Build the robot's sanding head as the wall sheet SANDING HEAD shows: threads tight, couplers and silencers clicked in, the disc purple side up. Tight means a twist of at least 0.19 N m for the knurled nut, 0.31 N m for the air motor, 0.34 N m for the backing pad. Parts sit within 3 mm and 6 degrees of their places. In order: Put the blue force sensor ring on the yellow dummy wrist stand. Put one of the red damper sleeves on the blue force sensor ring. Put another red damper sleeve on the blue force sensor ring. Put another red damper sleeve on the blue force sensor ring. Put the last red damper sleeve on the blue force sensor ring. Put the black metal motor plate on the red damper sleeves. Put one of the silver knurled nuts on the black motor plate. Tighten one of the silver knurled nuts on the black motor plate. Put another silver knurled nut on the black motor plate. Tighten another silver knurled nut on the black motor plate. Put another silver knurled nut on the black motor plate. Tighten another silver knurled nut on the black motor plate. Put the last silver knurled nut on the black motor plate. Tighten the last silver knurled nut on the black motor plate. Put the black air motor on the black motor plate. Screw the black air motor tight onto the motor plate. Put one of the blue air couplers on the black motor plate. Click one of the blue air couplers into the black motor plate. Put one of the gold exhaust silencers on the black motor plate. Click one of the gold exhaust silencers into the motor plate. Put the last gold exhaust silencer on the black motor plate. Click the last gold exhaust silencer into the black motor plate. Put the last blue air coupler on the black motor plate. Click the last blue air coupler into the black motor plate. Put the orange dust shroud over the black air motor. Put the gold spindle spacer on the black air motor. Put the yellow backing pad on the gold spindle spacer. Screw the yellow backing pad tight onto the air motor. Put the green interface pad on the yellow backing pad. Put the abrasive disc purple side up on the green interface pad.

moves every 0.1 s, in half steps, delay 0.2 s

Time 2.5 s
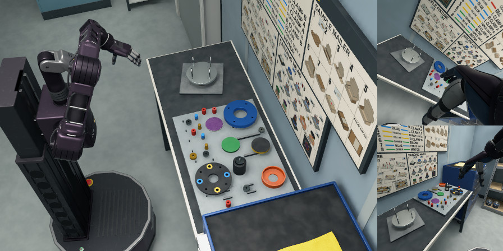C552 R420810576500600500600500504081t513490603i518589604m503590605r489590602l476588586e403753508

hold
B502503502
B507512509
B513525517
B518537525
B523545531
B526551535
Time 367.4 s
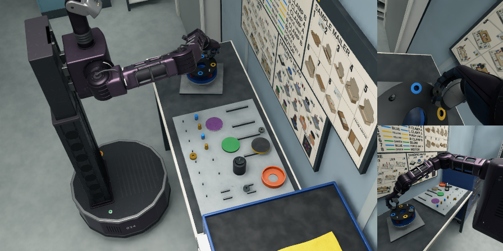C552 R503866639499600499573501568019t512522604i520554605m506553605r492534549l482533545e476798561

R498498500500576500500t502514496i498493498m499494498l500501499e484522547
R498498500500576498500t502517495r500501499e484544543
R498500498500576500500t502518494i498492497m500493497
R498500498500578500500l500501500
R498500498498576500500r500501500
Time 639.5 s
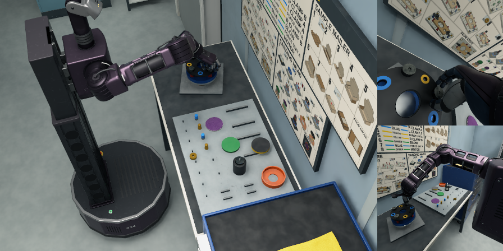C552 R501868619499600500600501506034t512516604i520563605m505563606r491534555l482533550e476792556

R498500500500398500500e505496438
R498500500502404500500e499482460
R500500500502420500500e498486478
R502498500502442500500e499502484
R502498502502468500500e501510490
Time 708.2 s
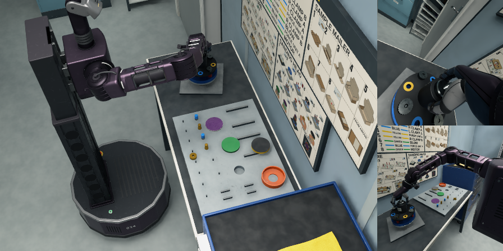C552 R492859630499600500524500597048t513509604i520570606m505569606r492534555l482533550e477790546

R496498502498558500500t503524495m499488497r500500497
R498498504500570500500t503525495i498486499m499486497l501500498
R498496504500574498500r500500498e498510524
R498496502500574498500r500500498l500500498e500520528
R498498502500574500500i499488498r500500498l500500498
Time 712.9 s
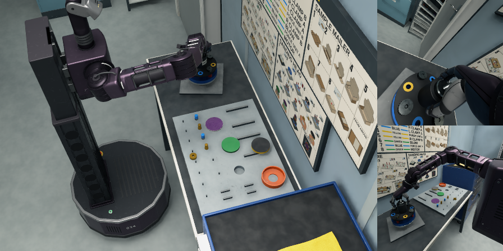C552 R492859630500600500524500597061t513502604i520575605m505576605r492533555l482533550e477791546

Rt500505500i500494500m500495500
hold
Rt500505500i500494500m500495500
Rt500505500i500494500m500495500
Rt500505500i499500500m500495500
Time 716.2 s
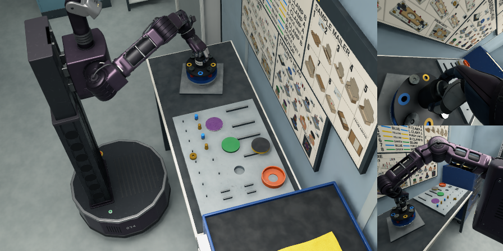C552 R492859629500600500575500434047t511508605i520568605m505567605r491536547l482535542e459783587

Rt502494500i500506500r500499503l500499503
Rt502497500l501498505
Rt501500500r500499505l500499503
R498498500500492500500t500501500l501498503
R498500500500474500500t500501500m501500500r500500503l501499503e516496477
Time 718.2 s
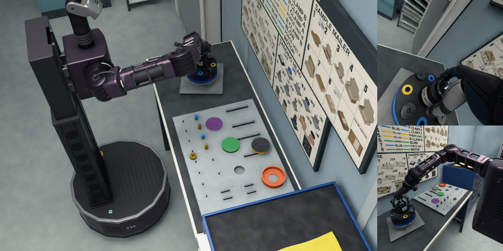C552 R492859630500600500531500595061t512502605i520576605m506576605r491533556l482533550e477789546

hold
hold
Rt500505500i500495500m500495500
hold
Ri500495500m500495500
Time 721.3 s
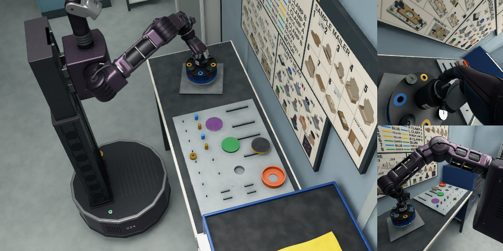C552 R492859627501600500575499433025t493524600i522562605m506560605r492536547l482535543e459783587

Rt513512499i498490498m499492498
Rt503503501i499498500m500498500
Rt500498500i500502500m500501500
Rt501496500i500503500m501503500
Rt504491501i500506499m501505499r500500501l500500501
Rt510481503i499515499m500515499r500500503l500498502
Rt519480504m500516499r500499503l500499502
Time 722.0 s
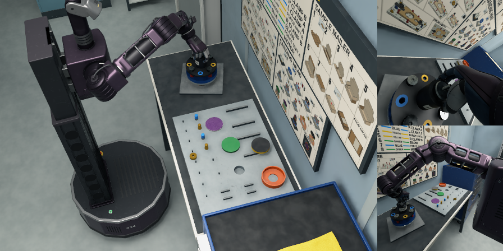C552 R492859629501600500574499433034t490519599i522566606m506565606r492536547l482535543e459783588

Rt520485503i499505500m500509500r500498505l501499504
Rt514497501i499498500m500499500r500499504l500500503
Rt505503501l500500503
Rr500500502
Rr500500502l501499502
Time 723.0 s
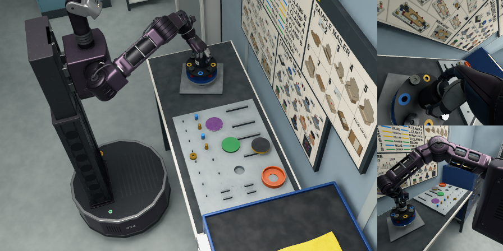C552 R492859629500600500581500442060t513503605i520576605m506576605r492534555l482533550e462783584

R498498500502404500500e554522408
R498500500502404500500e539510413
R498498502500402500500e529504418
R496500502500402500500e529516416
R498500500500402500500e525520420
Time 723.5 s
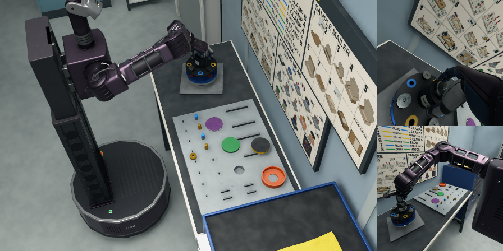C552 R492859629500600500600500507061t513503605i520576605m506576605r492534555l482533550e472785567

R500500498502404500500e516510433
R498502498500408502500e506502450
R498500500500414502500
R500498502502428500500
R502496502502444500500
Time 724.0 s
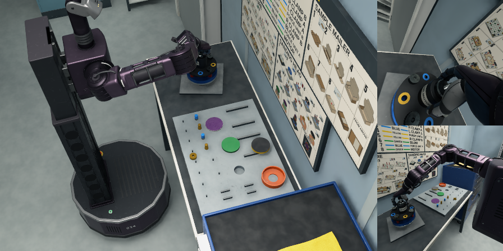C552 R492859629500600499555501584061t513503605i520576605m506576605r492534555l482533550e476788548

R500498502502466500500
hold
hold
hold
R496500500t500505500i500494500m500495500
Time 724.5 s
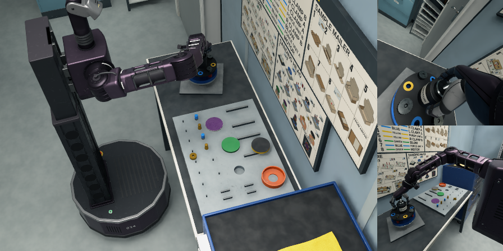C552 R493859630500600500523500597061t513503605i520576605m506576605r492534555l482533550e477791546

hold
Ri500494500m500495500
Rt500504500i500494500m500495500
Rt500504500i500499500m500495500
Rt500504500m499500500
Rt500507500i500496500m500497500
R496498502500508500500t501522497i499488499m500490498r500500498l500500498
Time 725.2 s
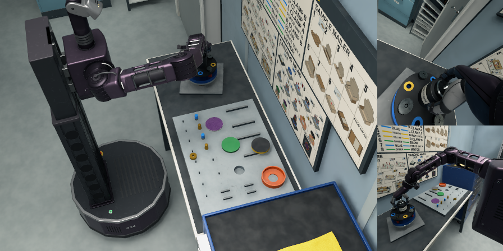C552 R492859630500600500524500597048t513509605i520570605m506569605r492534555l482533550e477791546

R496498502500520500500t503535490i498480497m500482495
R496498502500522500500t504537488i498479496m499481494r500500497
R498498502t505538487i498478496m499479494l501500498e495482510
Rt507538487r500500498e498490506
Rt508538487r500500498l500500498
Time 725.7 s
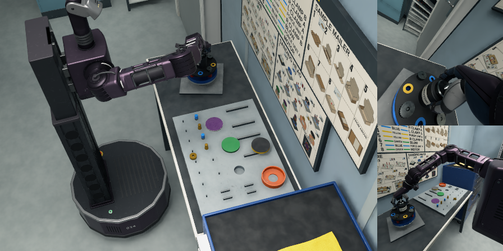C552 R492859630500600500534500594044t509512604i521568605m505568605r492534552l482533547e476787547

Rt509539487r500500498l500500498
hold
R498498502500502500500r500500498l500501498
R498498500498510500500
R498500500498522500500
R498498500500524500500t510539487i496479495r500501499l500501499
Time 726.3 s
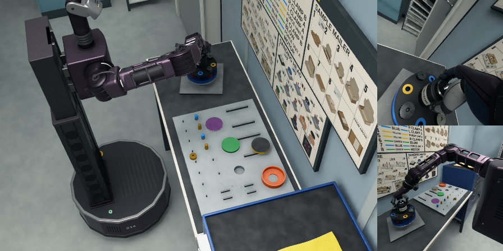C552 R492859630499600500536500593044t509511604i522567605m506568605r492534549l482534544e476787548

Rt512539487
hold
Rt515539486i496479495r499501499
hold
R500498500498506500500
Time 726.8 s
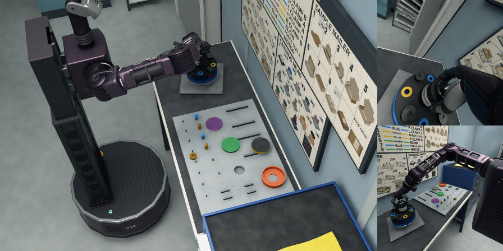C552 R492859630499600500545500589043t508511604i522567605m506568605r492535548l482535543e476786548

R498498500498516500500
R498498502500524498500t515539486i495478495r500501499
R500498502500520498500
hold
hold
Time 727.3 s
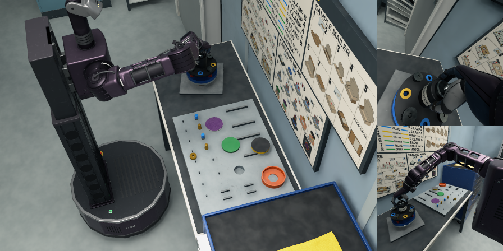C552 R492859630500600500554500584044t509511604i521567605m506568605r491536547l482535543e476786549

Rt516540486
hold
R498498500500510500500
R498498500500522500500
R498498502500526500500
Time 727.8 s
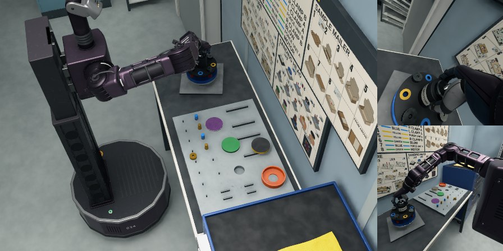C552 R492859630500600500555500583044t511511605i521567605m505567605r491536547l482535543e476786549

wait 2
R500500500t516540485
hold
Rt512531492i497483497m499485496
Rt505511499i499494499m500495499
Rt500499500i500501500m500501500
Rt500497500i499503500m500503500
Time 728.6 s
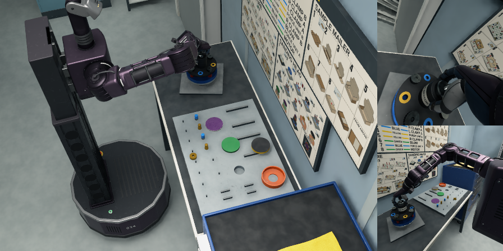C552 R492859630500600500563500578044t511511605i521567605m505568605r491536547l482535543e476786550

Rt500496499i499505500m500505500
Rt501486499i499514500m500514500r500499504l500500502
Rt502489500i499511500m500509500r500499503l500499503
Rt502495500i499504500m500504500r500498506l500498505
Rt501501500i500498500r500500503
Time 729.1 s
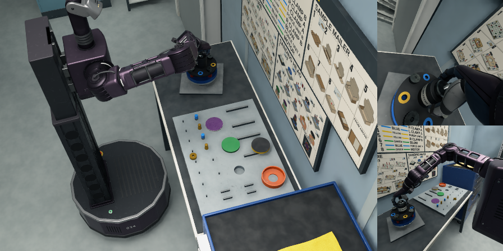C552 R492859630500600500564500577066t511500604i520579606m506578606r491535549l482535544e476786550

Rt500503500r500500503l500500502
Rr500500502l501500501
Rt500501500l501500501
Rl500500501
Rr500500501l500500501
R498494500l500500501
R498484500
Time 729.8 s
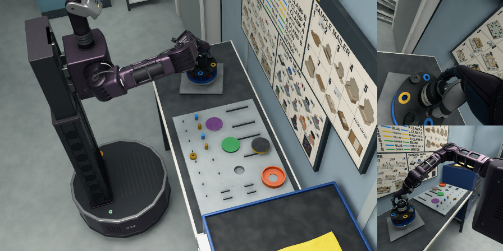C552 R492859630500600500564500577067t512500604i520579606m506579606r491534554l482533549e476786551

R500466498
R500446498
R503438486500504500500
R505442468500508500500
R507462442500516500500e490464451
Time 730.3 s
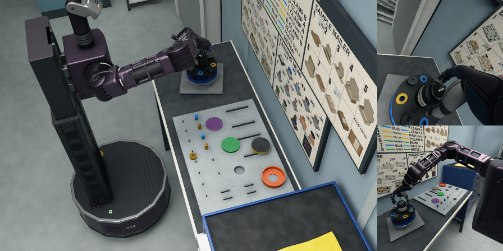C552 R493851629500600500564500576067t512500604i520579606m506579606r491534555l482533550e474780548

R507486420500522500500
R506504404498526500500
R504510400498528502500
R502512400498528502500t500504501m500499500
R500516402500528500500t501509501i499497501m500496500r500500499l500500499
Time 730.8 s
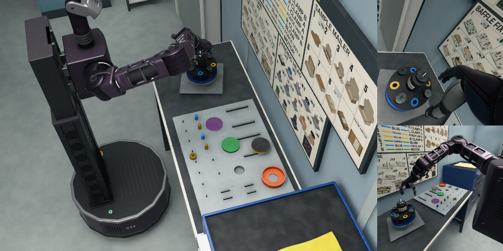C552 R495846611500600500577500564067t512500604i520579606m506579606r491534555l482533550e472775531

R498520404500524500500t500505500i500499500m500499500r500499500l501500500
R494526403498524500500t500512499i499494500m500494499r500500499l500500499e483534416
R492530403498524500500t500498499i500499499m500498499r500500501l500500501e479542416
R492530405498522500500t500498500i500501500m500499500e475550414
R492530405498522500500t500495500i500499499m500499500e467552413
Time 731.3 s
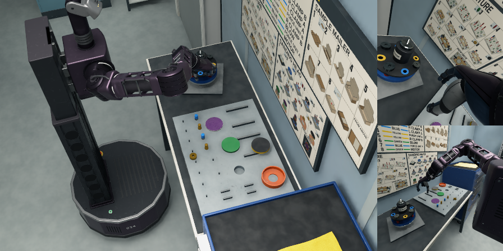C552 R495850588500600501588500547055t513508605i520576606m506576605r491534555l482533549e469780514

R492530405500522500500i500498500e459558414
R492530405500522500500t500501500i500497500m500498500e449556415
R492530403498522500500t500506500i500499500m500498500r500500499l500500499
R494532407498522502500t500502500i500497500m500498500r500499500
R493532413498522502500t500509500i500495500m500495500r500500499e439544439
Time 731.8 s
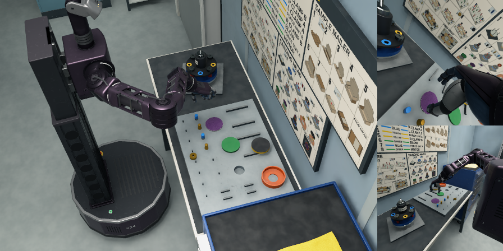C552 R493859560500600501596500527054t513507604i520573605m506573605r491534556l482533550e456796488

R494540425498518500500t500499500i500498500m500499500r500500501
R496550446l500500501
R499552468
R500548480500500500500
R499536486t500499500
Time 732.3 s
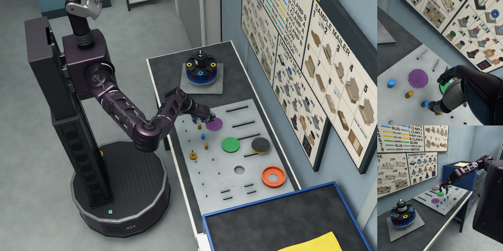C552 R491868542500600500599500513047t513510605i519570605m506570605r492534556l482533550e446803478

R499524492r500500499
R500512498
hold
hold
hold
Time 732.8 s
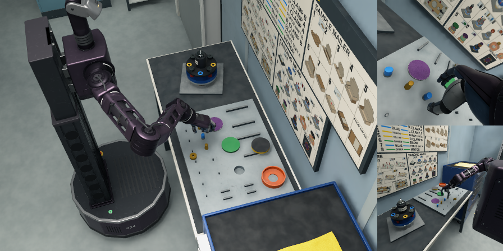C552 R491876538500600500599500513049t513508605i520570605m506571605r491534555l482533550e444806477

hold
hold
hold
R500498502
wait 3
Rt500499500i500501500m500499500
Rt500495501i499506501m499491498
Rt500489500i496513500m499473483
Rt500485499i495515499m499469467
Rt500486498i494512498m500479464
Ri498506498m500493479
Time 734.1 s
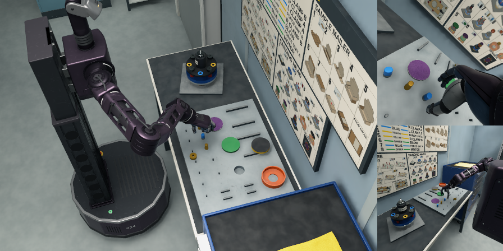C552 R491876539500600500599500513052t512501605i517580606m505550594r492534555l482533550e444806477

Ri498502499m501499491
Rm501500496
hold
R498500502t500503501i500496501l500500499
R498502502t500508502i500491502m500500498r500500499l500500498
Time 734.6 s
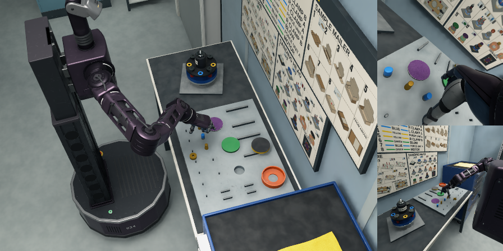C552 R491876539500600500599500513061t512489603i513588604m505537563r492534555l482533550e444806477

R498506502t500504501i500495500m500499500r500500501l501500500
R498508502t500506500i500500499r500500501
R498510502t500511500i500496499l500500501
R498512502t500511500i500496498
R498514502t500511500
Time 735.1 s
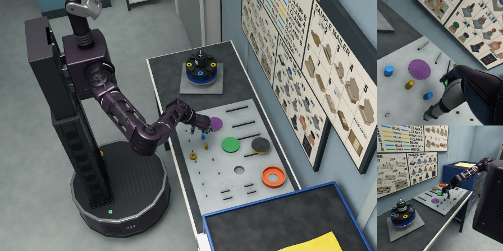C552 R491878539500600500599500513047t513497605i513577607m506536563r492534556l483533550e445807477

R498514502t500510500i500494499
R498512502t500510500i500488500e498510500
R500512502t500505500i500491500e498514500
R500510500t501508499i501490499m500500499r500500499l500500499e498512500
R500508502t500502500i500497500l501500500e498508500
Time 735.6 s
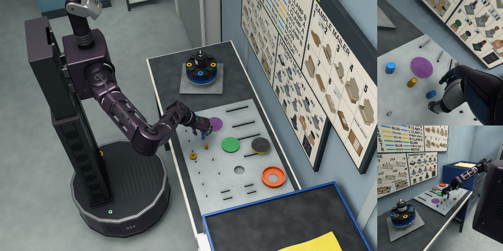C552 R491881539500600500599500513024t513514605i513565606m506536563r492534556l482533550e445809478

R500504502t500502500i500496500e498506500
Rt501515496i502484496m500500498r500500499l500500499
R498502502t500501500i500501500m500500501r500500501l499500500
Ri499506501r500500501l500500501
Rl500500501
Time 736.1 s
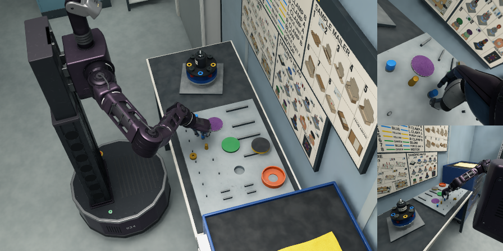C552 R491883539500600500599500513006t513525603i514551603m506536561r492534555l482533549e445810478

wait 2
Rt500499500
R500500500
R500504500
R500506502
R500508502
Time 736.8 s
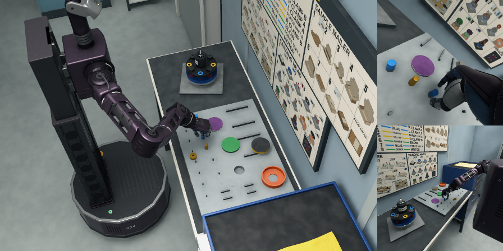C552 R491883539500600500599500513017t513518604i513560605m506536563r492534556l482533550e445810478

R500506500
R498506500
hold
R498502502
R500502502
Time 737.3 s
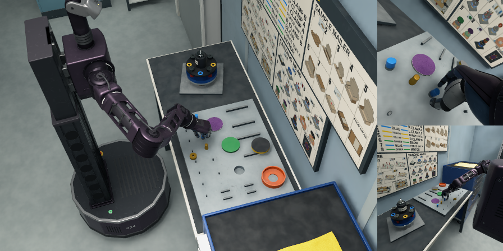C552 R491885538500600500599500513017t513518604i513560605m506536563r492534556l482533550e446811478

hold
hold
hold
Rt500505500i500495500
hold
Rt500505500i500494500
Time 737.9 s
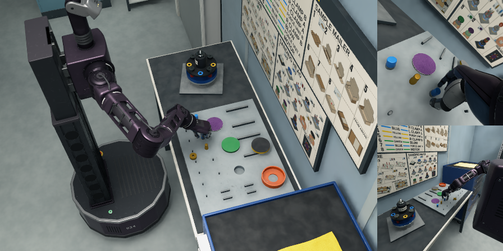C552 R491885538500600500599500513017t513518604i513560605m506536563r492534556l482533550e446811478

Rt500504500i500494500
Rt500504500i500494500
Rt500504500i501494500
Rt500504500i501494500
Rt500502499i501496499m500500499
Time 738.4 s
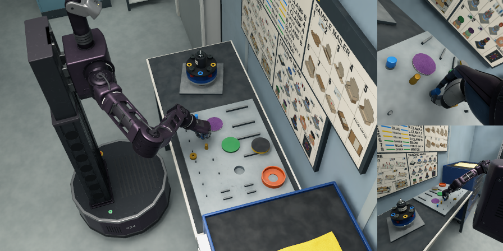C552 R491885538500600500599500513006t513525605i513551606m506536563r492534556l482533550e446811478

Rt500507498i501492497m500500498r500500498l501500498
R498500502t501510497i502491496m500500497
Ri501492497m500500497r500500497l501500498
Rt501511497i501491497m500500497l501500498
Rt501510497m500500497r500500498
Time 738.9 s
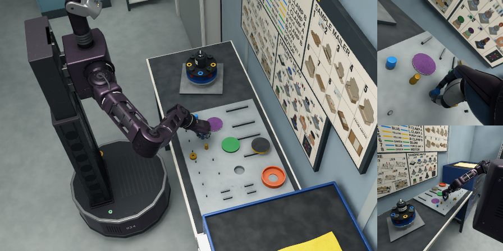C552 R491885538500600500599500513004t513526604i514549605m506536560r492534554l483533548e446811478

Rr500500498l500500498
Rm500500497r500500498l500500498
hold
R500498502i502490497m500500497r500500498l500500498
R500496500
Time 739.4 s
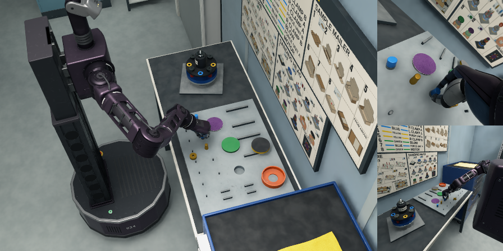C552 R491885538500600500599500513003t513527604i513550606m506536556r492533551l483533546e446811478

R500494500
R500492502m500501499r500501498l500501499
R498490502
R498488502
R500488502
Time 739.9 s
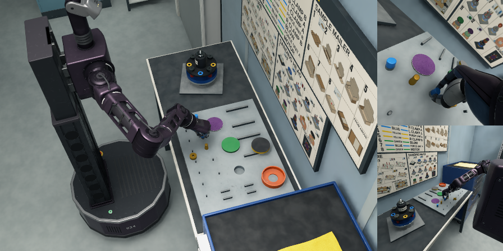C552 R491884538500600500599500513004t513527604i514550606m506537553r492534548l482534544e445811478

R500488502
R500488502
R498488502
R498490502
R498490502
